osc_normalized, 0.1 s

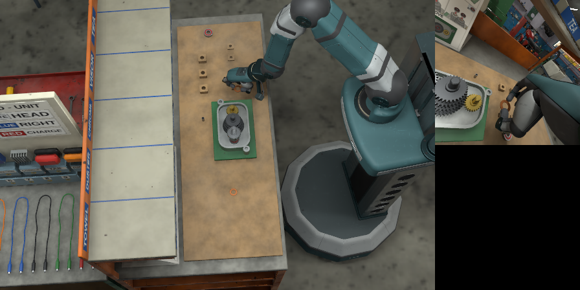R 435 -249 126, 0 -1 -100, 82 -57 0, 10, tips 18 28 107, 18 64 108, 6 44 65. Camera 603 628 1827, -3 -37 -93, -98 19 -4

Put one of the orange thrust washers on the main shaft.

[0.038, 0.132, 0.050, -0.004, -0.003, 0.089, 1.00, 0.000, 0.000, 0.000, 0.000, 0.000, 0.000, 0.000, 0.000, 0.000]
